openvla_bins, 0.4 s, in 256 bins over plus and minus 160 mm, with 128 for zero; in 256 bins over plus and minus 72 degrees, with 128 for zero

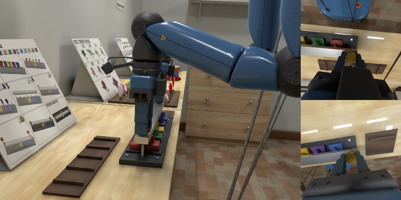R 30 -7 1148, -5 98 19, 9 -18 98, 33. L -16 62 777, -5 98 19, -21 17 -96, 34. Camera 1016, 5 -98 -19

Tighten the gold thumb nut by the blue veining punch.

128 128 128 128 128 128 129 128 128 127 128 129 128 132
